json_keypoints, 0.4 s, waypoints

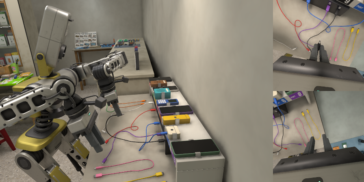R 437 -343 234, 36 7 -93, 20 -98 0, 27. L 400 -48 187, 24 11 -97, 38 -93 -1, 9. Base. Camera 687 -812 610, -23 90 -37, 97 23 -6
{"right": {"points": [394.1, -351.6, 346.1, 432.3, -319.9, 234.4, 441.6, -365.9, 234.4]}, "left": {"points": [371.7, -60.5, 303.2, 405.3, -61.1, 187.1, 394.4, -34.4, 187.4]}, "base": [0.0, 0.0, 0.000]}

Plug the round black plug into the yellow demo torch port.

{"right": {"points": [394.0, -351.7, 346.3, 432.3, -319.9, 234.7, 441.6, -365.8, 234.6]}, "left": {"points": [410.4, -96.4, 304.1, 442.9, -97.5, 188.2, 437.5, -78.3, 188.2]}, "base": [0.0, 0.1, 0.000]}
